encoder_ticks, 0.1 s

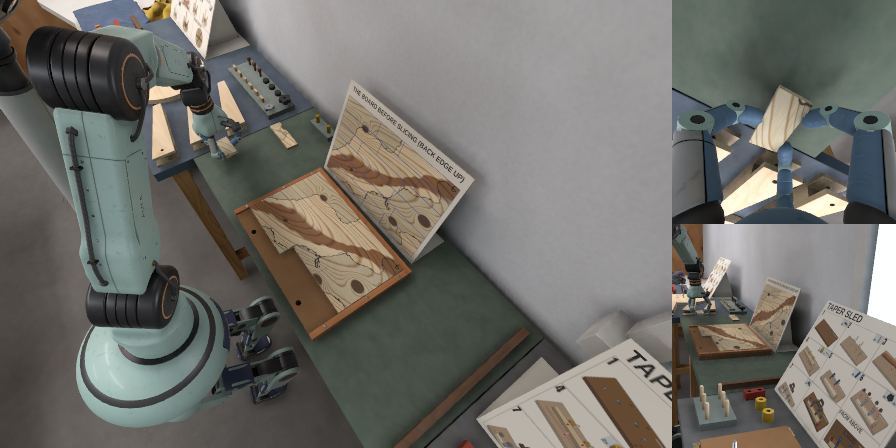R joints -65 17 105 -17 52 -115, 211 417 27, 6 1 -100, -98 -16 -6, 44, tips 0 -32 133, 24 15 132, -24 15 132. Torso joints 139. Base. Camera 208 -352 693, 23 49 -84, 90 -44 0
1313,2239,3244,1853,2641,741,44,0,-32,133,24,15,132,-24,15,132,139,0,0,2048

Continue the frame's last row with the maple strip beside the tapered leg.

1312,2230,3244,1855,2649,738,29,0,-26,131,23,10,130,-24,10,131,139,0,0,2048
